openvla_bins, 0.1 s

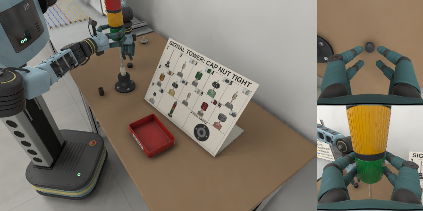R -170 -304 890, 59 -56 58, 80 42 -42, 49, tips 18 -32 131, 19 33 131, -19 33 131, -19 -32 131. L -163 -273 1170, 0 72 69, 12 -69 71, 28, tips 19 22 131, 19 -22 131, -19 -22 131, -19 21 131. Base. Camera 691, 0 -72 -70

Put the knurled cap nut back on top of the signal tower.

128 134 134 128 128 128 77 128 128 128 128 128 128 127 128 128 128 128 128 128 132 132 128 121 122 65 128 128 128 128 128 128 128 128 128 128 128 128 128 128 128
